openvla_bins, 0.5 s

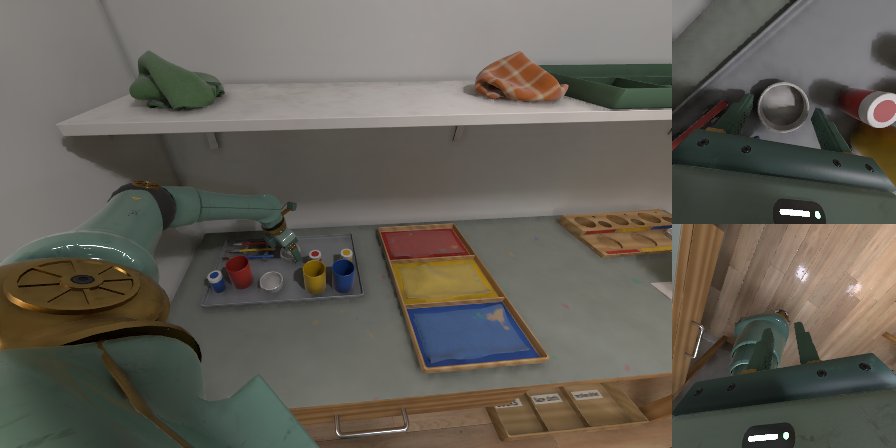R 408 397 281, 4 75 66, 75 41 -51, 30. L -155 89 835, 18 63 75, 70 45 -55, 82. Base. Head 41 39. Camera 628, 0 -78 -63

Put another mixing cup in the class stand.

128 128 128 128 128 128 69 128 129 129 128 128 128 176 128 128 128 128 128
